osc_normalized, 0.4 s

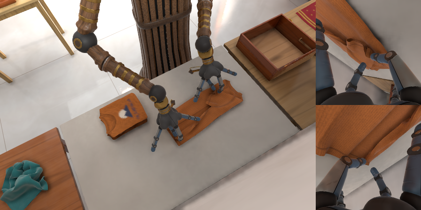R 666 -226 802, 56 13 -82, 80 19 57, 26, tips 0 -23 179, 146 0 158, 0 23 179, -146 0 157. L 496 90 810, 56 13 -82, -80 -19 -57, 26, tips 0 23 179, 145 0 158, 0 -23 179, -146 0 158. Base. Camera 944 -361 1855, -42 9 -90, 35 93 -7

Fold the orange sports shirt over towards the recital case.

[-0.021, -0.006, -0.001, -0.002, 0.015, 0.000, 0.73, 0.000, 0.000, 0.000, 0.000, 0.000, 0.000, 0.000, 0.000, 0.000, 0.000, 0.000, 0.000, -0.021, -0.006, -0.004, 0.000, 0.000, 0.000, 0.74, 0.000, 0.000, 0.000, 0.000, 0.000, 0.000, 0.000, 0.000, 0.000, 0.000, 0.000, 0.000, 0.000, 0.000, 0.000]
